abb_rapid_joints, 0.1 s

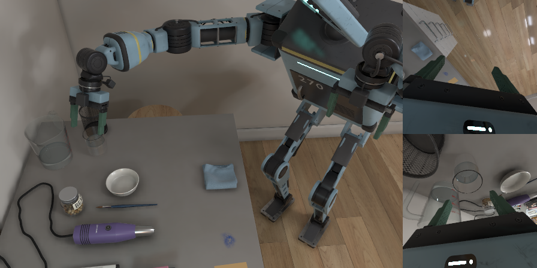R joints 125 43 -82 38 96 -71 -27, 735 -485 124, 42 16 -89, -34 94 0, 88. L joints 153 43 -79 111 122 -109 76, 405 188 319, 0 0 -100, 0 100 0, 110. Torso joints 296. Camera 1143 350 917, -54 -48 -69, -66 75 0
T_ROB_R: MoveAbsJ [124.6,43.0,-82.4,37.5,96.0,-71.1,-27.1], vmax, fine, tool0;
T_ROB_R: g_MoveTo 88.0;
T_ROB_L: MoveAbsJ [153.0,43.2,-79.4,111.3,122.3,-109.0,75.6], vmax, fine, tool0;
T_ROB_L: g_MoveTo 110.0;
Set_torso [295.6];

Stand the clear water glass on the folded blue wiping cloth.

T_ROB_R: MoveAbsJ [123.9,43.6,-82.3,38.6,95.9,-70.5,-26.6], vmax, fine, tool0;
